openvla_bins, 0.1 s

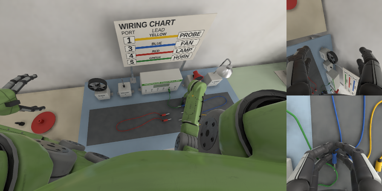R 330 65 821, 15 42 90, 21 87 -44, 4, tips 19 -10 147, 18 10 146, -18 13 147, -18 -13 147. L -488 -12 489, 1 -31 95, 4 -95 -31, 126, tips 18 74 147, 18 -74 147, -18 -74 147, -18 74 147. Base. Head -9 63. Camera 780, 0 -45 -89

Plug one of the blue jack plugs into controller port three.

128 128 128 128 128 128 11 128 128 128 128 128 128 128 127 128 128 129 128 128 128 128 128 128 128 255 128 128 128 128 128 128 128 128 128 128 128 128 128 128 128 128 128
